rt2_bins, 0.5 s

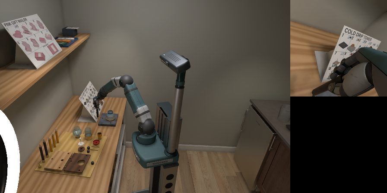R 343 -578 243, 1 0 -100, 41 -91 0, 9, tips 16 35 124, 24 56 125, 6 60 125. Base. Camera 454 1134 1252, -28 -84 -47, -96 29 4

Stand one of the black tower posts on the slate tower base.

0 95 50 94 127 129 106 255 128 128 128 128 128 128 128 128 128 128 128 128
